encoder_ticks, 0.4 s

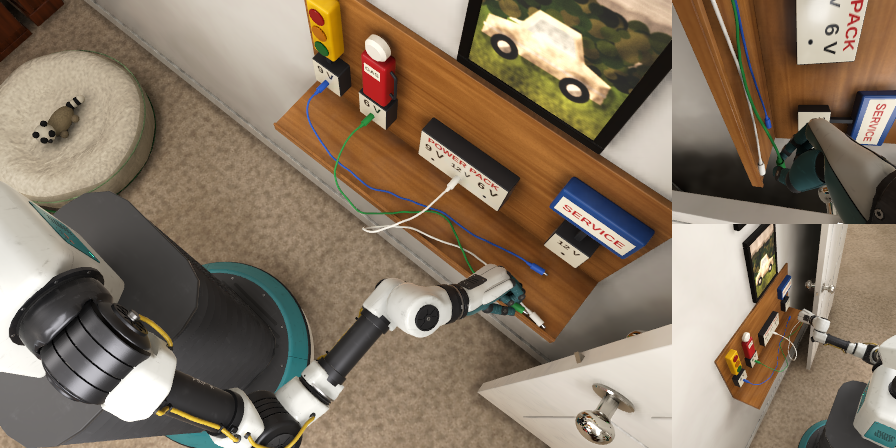R joints 4 33 92 -13 -42 -2, 508 -528 57, 24 -72 -65, 97 17 17, 1, tips 15 35 125, 16 58 126, 7 44 68, -10 41 60, -22 41 54. Torso joints 349. Base. Camera 201 -484 1105, 18 27 -95, 69 -72 -7
2088,2423,3099,1897,1565,2026,1,15,35,125,16,58,126,7,44,68,-10,41,60,-22,41,54,349,0,0,2048

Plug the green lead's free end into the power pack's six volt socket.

1987,2597,3294,2217,1559,1755,0,16,44,122,18,48,123,7,44,65,-10,42,59,-22,41,53,349,0,0,2048
